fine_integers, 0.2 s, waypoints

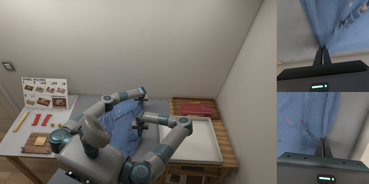R 532 -53 32, 0 0 -100, 35 -94 0, 5. L 864 76 33, 32 12 -94, -35 94 0, 5. Base. Camera -233 -348 1349, 66 27 -70, 40 -92 2
53188,-5338,3246,30885,5587,-16,515,86393,7613,3348,-5006,27532,912,538,0,0,0

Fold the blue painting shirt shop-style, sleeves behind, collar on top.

53057,-5164,3949,30773,5567,4,0,86337,7899,3886,-4939,27518,565,427,5,-7,-5
